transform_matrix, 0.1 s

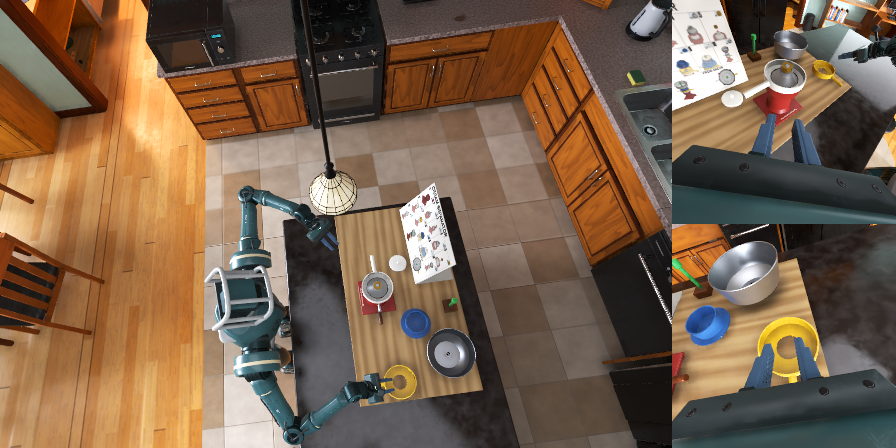R 562 -359 1083, 76 3 -65, 1 -100 -3, 30. L 419 247 1247, 54 -63 -56, -76 -65 0, 24. Base. Camera 446 -385 2900, 0 41 -91, 99 -15 -7
right matrix: 0.648 0.012 0.762 0.562 -0.013 -1.000 0.027 -0.359 0.762 -0.028 -0.647 1.083; gripper: 0.030
left matrix: 0.358 -0.764 0.537 0.419 -0.430 -0.646 -0.631 0.247 0.829 -0.005 -0.559 1.247; gripper: 0.024
base: 0.000 0.000 0.000

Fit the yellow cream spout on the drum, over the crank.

right matrix: 0.650 -0.153 0.745 0.567 -0.113 -0.988 -0.105 -0.381 0.752 -0.016 -0.659 1.063
left matrix: 0.361 -0.763 0.537 0.419 -0.430 -0.647 -0.630 0.248 0.828 -0.003 -0.561 1.246
